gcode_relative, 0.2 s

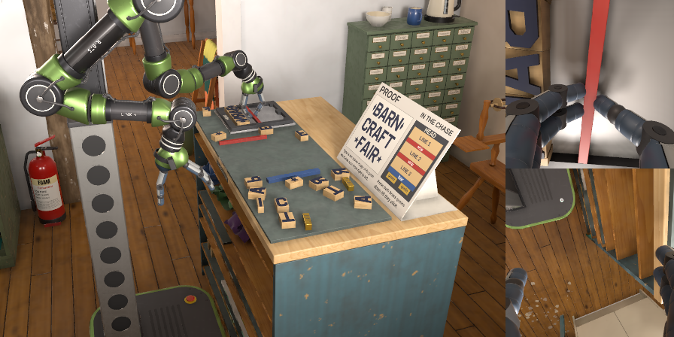R 108 -225 96, 27 -3 -96, 96 -11 27, 126, tips 0 -75 146, 12 74 147, -12 74 147. L 498 420 37, 0 0 -100, 100 4 0, 7, tips 0 12 145, 12 -12 146, -12 -12 146. Base. Camera -96 -1567 876, 25 85 -47, 96 -29 -1

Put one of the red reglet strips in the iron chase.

T2 G91 G1 X0.3 Y-0.3 Z-0.6 A0.0 B0.0 C0.0 S0.0
